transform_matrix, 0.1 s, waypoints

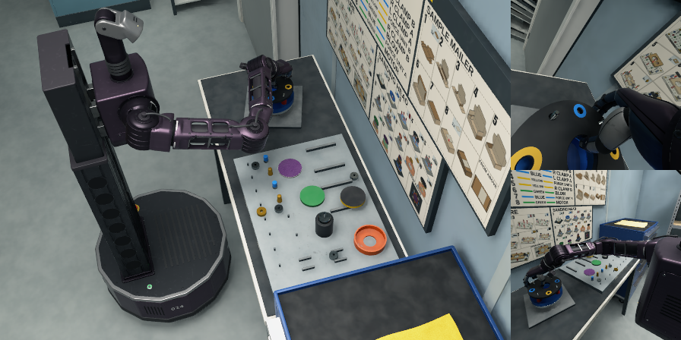R 553 108 100, 12 10 -99, 79 59 16, 43, tips 13 11 104, 21 67 105, 5 67 105, -9 36 47, -18 35 42. Base. Camera 129 -1400 1577, 12 61 -78, 96 -28 -7
matrix: -0.600 0.790 0.124 0.553 0.800 0.592 0.096 0.108 0.002 0.156 -0.988 0.100; gripper: 0.043; thumb: 0.013 0.011 0.104; index: 0.021 0.067 0.105; middle: 0.005 0.067 0.105; ring: -0.009 0.036 0.047; little: -0.018 0.035 0.042
base: 0.000 0.000 0.000

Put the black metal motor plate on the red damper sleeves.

matrix: -0.600 0.791 0.121 0.553 0.800 0.592 0.093 0.107 0.002 0.152 -0.988 0.097; gripper: 0.029; thumb: 0.014 0.042 0.096; index: 0.019 0.050 0.102; middle: 0.005 0.051 0.101
